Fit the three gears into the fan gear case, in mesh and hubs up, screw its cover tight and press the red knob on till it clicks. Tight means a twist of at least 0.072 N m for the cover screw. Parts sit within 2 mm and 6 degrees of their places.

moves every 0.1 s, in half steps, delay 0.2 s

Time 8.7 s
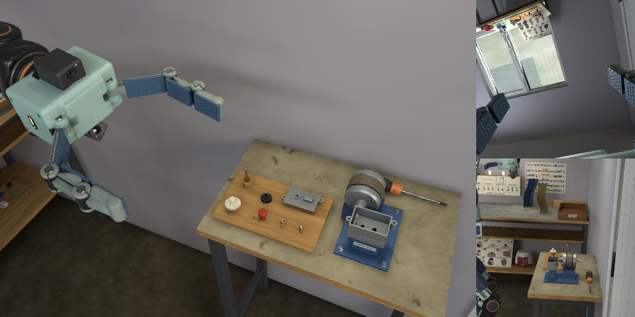C545 R480568318583513446555498583138e349541311

hold
B500498500
B501493500
B502486500
B503480500
B503475500
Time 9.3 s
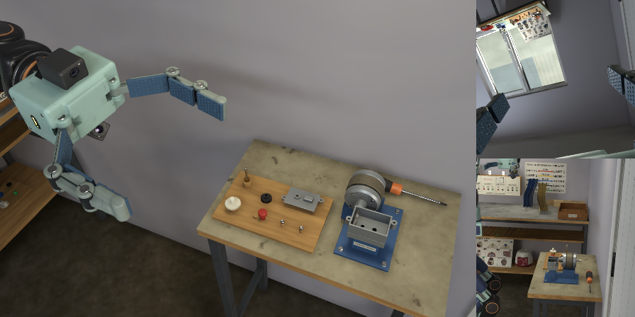C545 R481568318583513446555498583138e350541311

B503471500
B504467500
B505466500
B505466500
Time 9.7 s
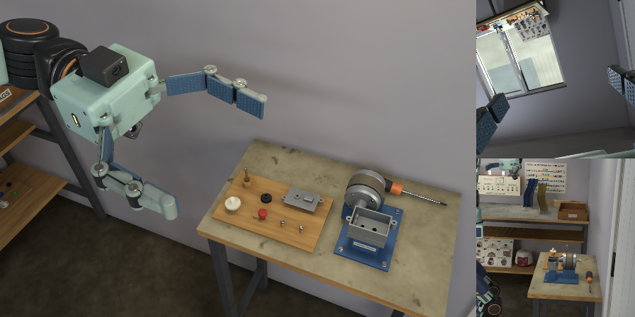C545 R493568318583513446555498583138e361541310

B504469500
B503471500
B503475500
B502481500
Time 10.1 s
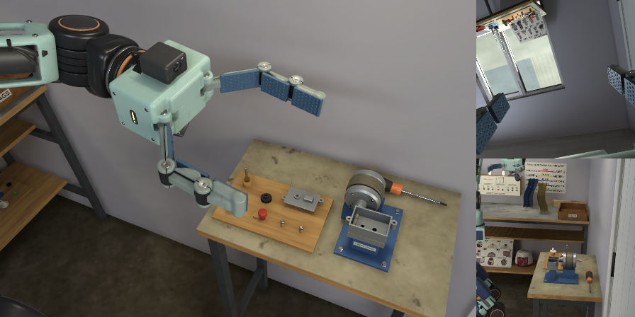C545 R508568318583513446555498583138e376541310

B502487500
hold
hold
hold
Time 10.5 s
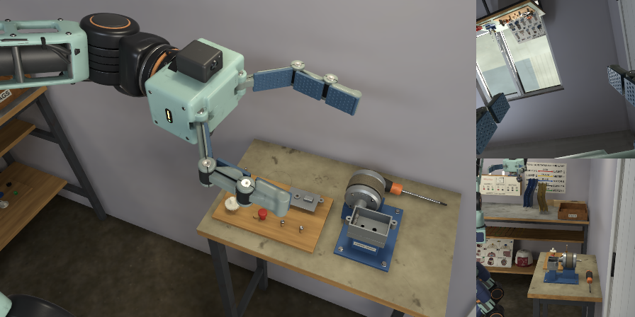C545 R516568318583513445555498583138e385541310

hold
hold
hold
R501504499501500501500
